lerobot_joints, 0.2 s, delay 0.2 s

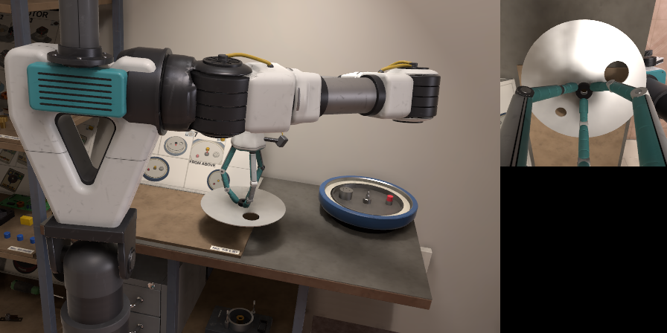R joints 93 70 -101 122 -95 82 92, 380 -259 92, 0 0 -100, -78 63 0, 22, tips 0 -17 199, 16 10 199, -14 8 199. Torso joints 375. Base. Camera -708 -255 633, 92 -1 -38, 2 -100 8
{"j1.pos": 92.9, "j2.pos": 69.7, "j3.pos": -101.3, "j4.pos": 122.0, "j5.pos": -95.4, "j6.pos": 81.6, "j7.pos": 91.6, "grip.pos": 13, "thumb_x.pos": 0.0, "thumb_y.pos": -17.3, "thumb_z.pos": 199.2, "index_x.pos": 15.6, "index_y.pos": 9.8, "index_z.pos": 199.3, "middle_x.pos": -14.2, "middle_y.pos": 8.5, "middle_z.pos": 198.9, "t1.pos": 375.3, "forward.pos": 0.0, "left.pos": 0.0, "turn_left.pos": 0.0}

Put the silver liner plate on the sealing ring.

{"j1.pos": 93.5, "j2.pos": 74.8, "j3.pos": -99.4, "j4.pos": 116.3, "j5.pos": -93.1, "j6.pos": 83.3, "j7.pos": 99.5, "grip.pos": 4, "thumb_x.pos": 0.0, "thumb_y.pos": -7.4, "thumb_z.pos": 196.7, "index_x.pos": 1.8, "index_y.pos": 0.9, "index_z.pos": 194.3, "middle_x.pos": -1.2, "middle_y.pos": 1.5, "middle_z.pos": 194.9, "t1.pos": 375.4, "forward.pos": 0.0, "left.pos": 0.1, "turn_left.pos": 0.0}
